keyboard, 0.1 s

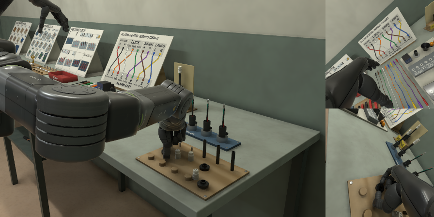R 10 394 756, 0 100 0, 1 0 100, 12, tips 17 28 106, 18 65 107, 6 44 72, -10 40 64, -21 39 57. L -467 93 1320, 0 100 0, -74 0 -68, 96, tips 15 12 123, 21 -106 124, 4 -106 125, -13 -107 122, -28 -104 102. Base. Camera 1197, 0 32 95, 100 0 0

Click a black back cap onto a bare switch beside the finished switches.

R> r3 x12 middle 0 0 -1
